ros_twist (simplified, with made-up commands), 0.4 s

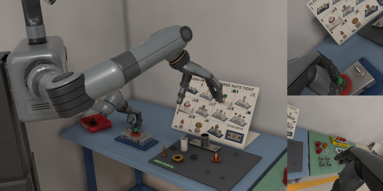R 543 -269 439, 0 0 -100, 100 0 0, 96, tips 17 -13 122, 29 106 123, 6 107 125, -18 107 121. L 401 338 71, 0 0 -100, -77 -64 -1, 17, tips 17 -30 124, 25 -64 125, 6 -62 125, -13 -40 58. Camera 230 -1270 853, 13 93 -35, 98 -16 -7

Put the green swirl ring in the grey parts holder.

right_twist: {linear: {x: 0.000, y: 0.000, z: 0.000}, angular: {x: 0.00, y: 0.00, z: 0.00}}
right_gripper: {position: 0.096}
right_thumb: {thumb_x: 0.000, thumb_y: 0.000, thumb_z: 0.000}
right_index: {index_x: 0.000, index_y: 0.000, index_z: 0.000}
right_middle: {middle_x: 0.000, middle_y: 0.000, middle_z: 0.000}
right_ring: {ring_x: 0.000, ring_y: 0.000, ring_z: 0.000}
left_twist: {linear: {x: 0.001, y: 0.000, z: 0.101}, angular: {x: 0.00, y: 0.00, z: 0.00}}
left_gripper: {position: 0.002}
left_thumb: {thumb_x: 0.000, thumb_y: 0.000, thumb_z: 0.000}
left_index: {index_x: 0.000, index_y: 0.000, index_z: 0.000}
left_middle: {middle_x: 0.000, middle_y: 0.000, middle_z: 0.000}
left_ring: {ring_x: 0.000, ring_y: -0.007, ring_z: -0.005}
